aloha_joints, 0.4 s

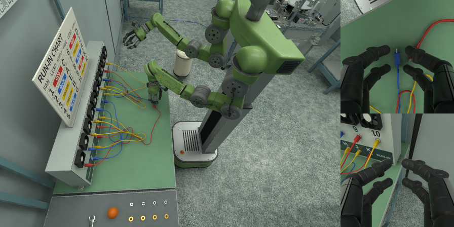R joints 33 -22 96 38 69 -90 68, 619 -345 217, 78 28 -56, 34 -94 -1, 15, tips 18 -16 147, 18 15 147, -18 16 146, -18 -16 147. L joints -30 -17 86 35 60 -147 -25, 419 -5 43, -12 5 -99, 42 91 0, 22, tips 18 19 147, 18 -19 147, -18 -19 147, -18 19 147. Torso joints 702. Base. Camera 472 711 941, -13 -55 -82, -99 7 11
[-0.530, -0.289, 1.499, 0.614, 1.049, -2.561, -0.442, 0.18, 0.018, 0.019, 0.147, 0.018, -0.019, 0.147, -0.018, -0.019, 0.147, -0.018, 0.019, 0.147, 0.568, -0.380, 1.682, 0.671, 1.211, -1.574, 1.189, 0.12, 0.018, -0.016, 0.147, 0.018, 0.015, 0.147, -0.018, 0.016, 0.146, -0.018, -0.016, 0.147, 0.702, 0.000, 0.000, 0.000]

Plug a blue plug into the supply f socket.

[-0.528, -0.305, 1.431, 0.655, 0.991, -2.474, -0.437, 0.18, 0.018, 0.019, 0.147, 0.018, -0.019, 0.146, -0.018, -0.019, 0.147, -0.018, 0.019, 0.147, 0.568, -0.379, 1.682, 0.671, 1.211, -1.574, 1.189, 0.12, 0.018, -0.016, 0.146, 0.018, 0.015, 0.146, -0.018, 0.015, 0.146, -0.018, -0.016, 0.147, 0.702, 0.000, 0.000, 0.000]
